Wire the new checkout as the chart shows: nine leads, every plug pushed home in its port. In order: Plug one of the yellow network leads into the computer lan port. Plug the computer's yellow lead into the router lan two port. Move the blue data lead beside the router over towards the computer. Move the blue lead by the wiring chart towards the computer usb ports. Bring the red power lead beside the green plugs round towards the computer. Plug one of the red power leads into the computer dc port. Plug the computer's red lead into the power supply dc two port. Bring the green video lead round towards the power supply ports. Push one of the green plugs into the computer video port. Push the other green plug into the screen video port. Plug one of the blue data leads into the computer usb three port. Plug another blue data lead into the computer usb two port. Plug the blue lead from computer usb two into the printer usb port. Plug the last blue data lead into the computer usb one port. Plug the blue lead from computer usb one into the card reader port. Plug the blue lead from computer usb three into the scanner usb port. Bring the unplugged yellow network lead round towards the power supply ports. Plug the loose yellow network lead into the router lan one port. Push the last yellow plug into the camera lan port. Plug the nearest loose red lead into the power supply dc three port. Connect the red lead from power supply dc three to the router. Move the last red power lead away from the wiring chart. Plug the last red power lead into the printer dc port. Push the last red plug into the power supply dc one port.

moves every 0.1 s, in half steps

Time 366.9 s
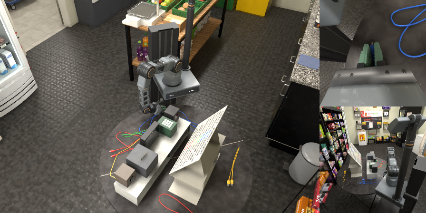C545 R513872617577549540546500411012e478763603

R491474494
R485462490498504500500
R481458481492506499500
R479462468483512495500
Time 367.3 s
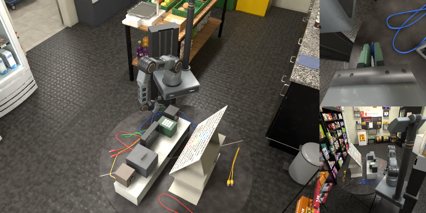C545 R509864614579551534542495410012e479756607

R478470458475518494500
R477474454473520494500
R477474452470520495500
R477472452470520495500
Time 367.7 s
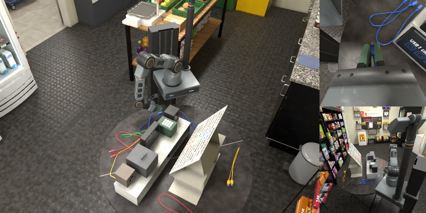C545 R504857603584552510528473408012e478750613

R477472454471520493500
R475476453471520493500
R477480456470520495500
R480486458470518499500
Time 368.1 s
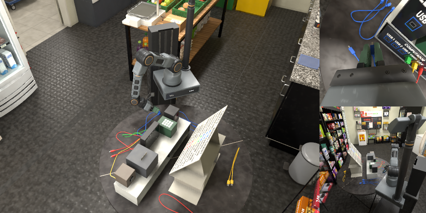C545 R499852593586549486513452413012e476747617

R486494463469518501500
R491504466469518503500
R495510469469518503500
R495510471471518505500
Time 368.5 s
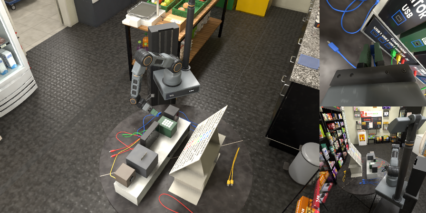C545 R496853586581545464504433426012e474749618

R494510473471518505500
R494510473469518505500
R494510473469518505500
R496510473469518505500
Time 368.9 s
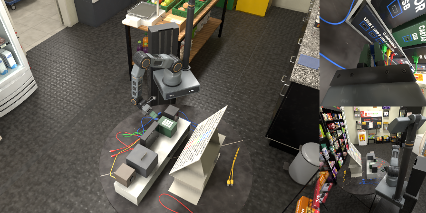C545 R495856580573537443498417444012e471753618

R497508471468518507500
R497508471470518507500
R496508473471516505500
R496510473469516505500
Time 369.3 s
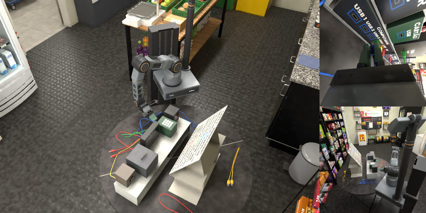C545 R494857573563525427497406465012e469759615

R498510473469518505500
R508514475472516508500
R516518476474514508500
R522520477479512507500
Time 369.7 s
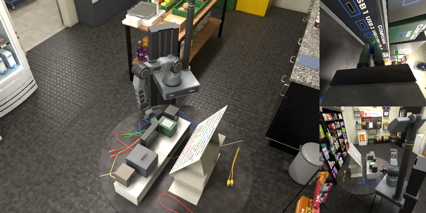C545 R496861568553512416499401485012e469769610

R521520481485510508500
R518514487489508506500
R514510490491506505500
hold
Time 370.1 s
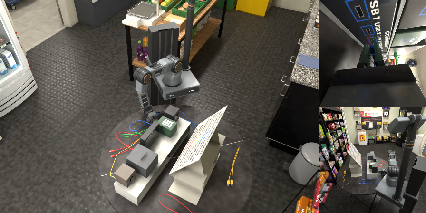C545 R500864565548507412503400493012e472776604

hold
R500500500
hold
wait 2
R502500500498500500500
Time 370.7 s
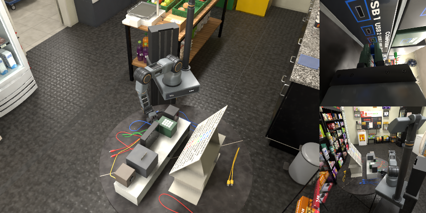C545 R500864565548507412503400493012e472776604

R506500499
R506500499
R506500499498502500500
R506500499
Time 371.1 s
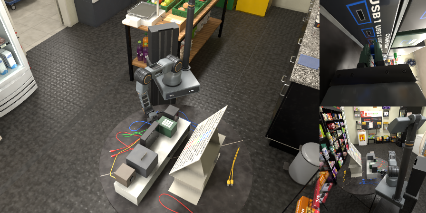C545 R501864564547506412503400495012e473777603

R507500497498500500500
R507500497
R507500495
R507500495
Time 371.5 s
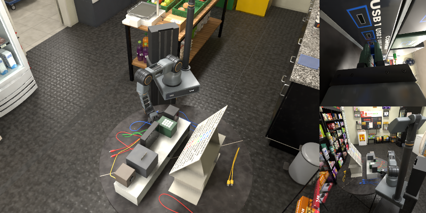C545 R502864564547505412503400496012e474777602

R509500495498498500500
R509500493
R511500494
R513500492
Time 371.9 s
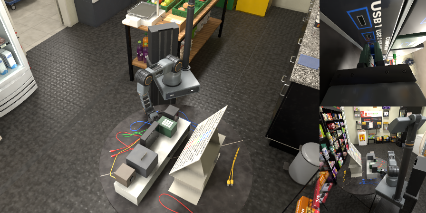C545 R503864564546504411503400497012e474778601

R516500490
R515500492
R513500492
hold
hold
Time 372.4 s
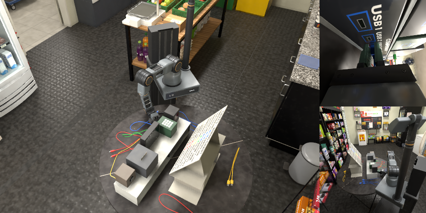C545 R504864563546504411502400497012e475778601

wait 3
R511500494
R509500493
R507502495
R505502495
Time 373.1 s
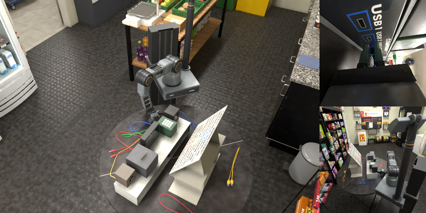C545 R504864563547504412502400497012e475778601

R505502497500498500500
R502502498
hold
R500500500
hold
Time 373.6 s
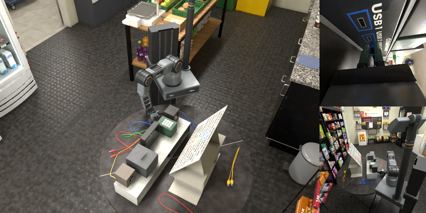C545 R504864563547503412502400497012e475778601

hold
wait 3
R500500498500500500515
R500500498498500502510
hold
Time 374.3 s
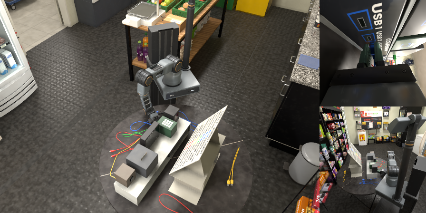C545 R504864563547503412503400498012e475778601

hold
hold
hold
hold
R502500514
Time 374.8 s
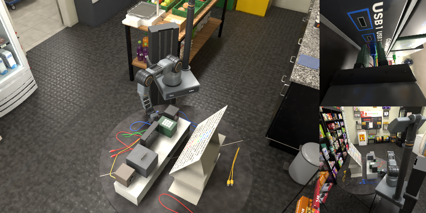C545 R503864563547503412503400498022e475778601

R502498527502500500500
R499494534508498499500
R498492538514496498504
R497492534523494496500
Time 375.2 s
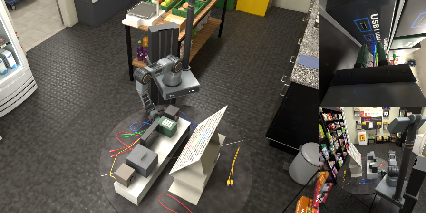C545 R504863570548508413502400492022e471775605

R496492524529492495500
R495492519533490495500
R493492519533490495500
R493492519531490497500
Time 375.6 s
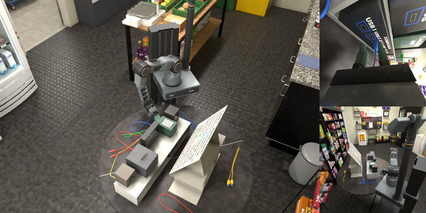C545 R502861575555526420499405469026e470764611

R495492519531490497500
R495492521533490495503
R494490523533490495500
R494490523531490495500
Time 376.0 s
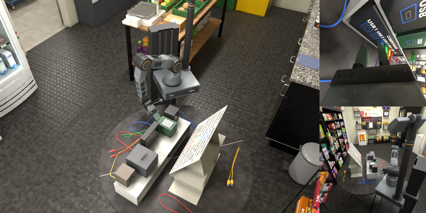C545 R501860580561542433499416446026e472754615

R496490522531490495500
R500486522531490497503
R507480521533488499497
R515470521532486501500
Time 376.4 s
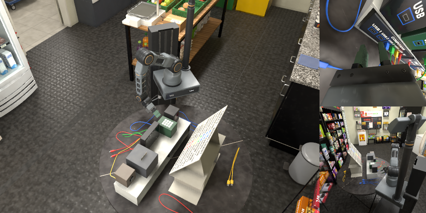C545 R501856585567555450502431428029e477745618

R523464522530486503500
R529458521527484506500
R535452520527484508500
R540446519527482508500
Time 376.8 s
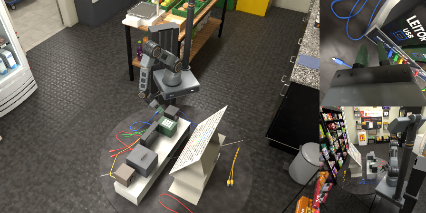C545 R507847590569566472514449415026e489732621

R540444519527482508500
R540442519527482506500
R540442519527482506500
R539442521529482509500
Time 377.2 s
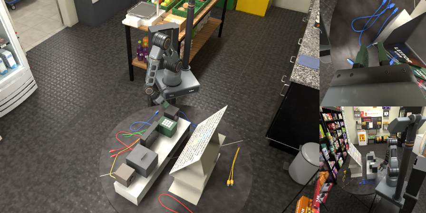C545 R516834594567574496529469409026e505722628

R541442523529482509500
R545442520527484506500
R550448514527488506500
R562464504530500505500
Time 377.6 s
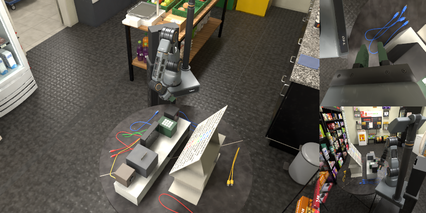C545 R526822598561577520541491409026e516716636

R574482496528512504500
R576502484520522503500
R571518477514530502500
R569524475512534502500
